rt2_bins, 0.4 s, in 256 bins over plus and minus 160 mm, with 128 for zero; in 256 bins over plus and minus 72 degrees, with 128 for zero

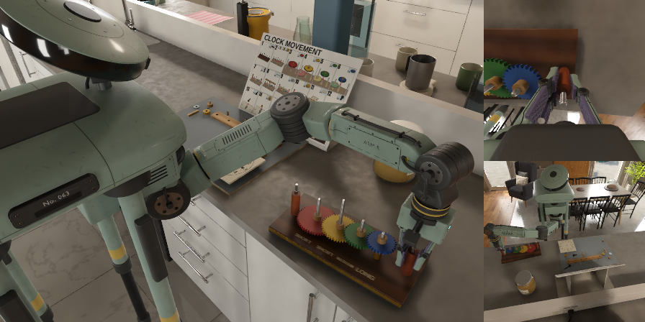R 511 -498 70, 1 0 -100, 13 -99 0, 20. Base. Camera -65 -660 719, 51 62 -60, 75 -66 -5

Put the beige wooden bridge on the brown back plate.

0 128 127 128 128 128 128 186 128 128 128
